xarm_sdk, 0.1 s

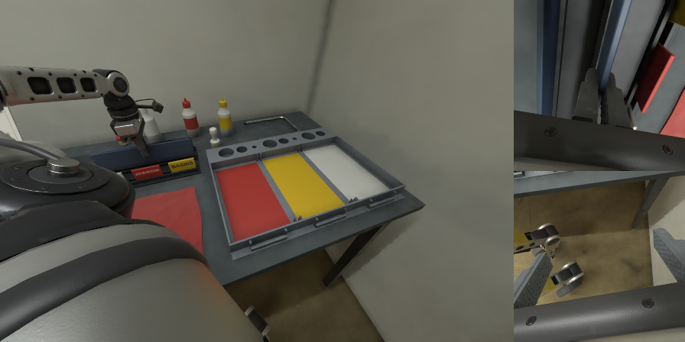R 378 -172 1046, 20 51 -84, 93 -36 0, 110. L 204 641 891, -1 1 -100, -47 -88 0, 5. Base. Head 42 42. Camera 102 56 1227, 55 50 -67, 67 -74 0
right.set_servo_cartesian([378.3, -171.9, 1046.4, 180.0, -33.2, 68.7])
right.set_gripper_position(850)
left.set_servo_cartesian([203.8, 641.2, 891.2, -179.9, 0.4, -28.2])
left.set_gripper_position(42)
base.move(0.0, 0.0, 0.0)
head.move(42.0, 42.0)

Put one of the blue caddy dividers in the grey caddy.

left.set_servo_cartesian([204.0, 641.4, 893.5, -179.9, 0.4, -28.2])
left.set_gripper_position(6)
base.move(-0.1, 0.0, 0.0)
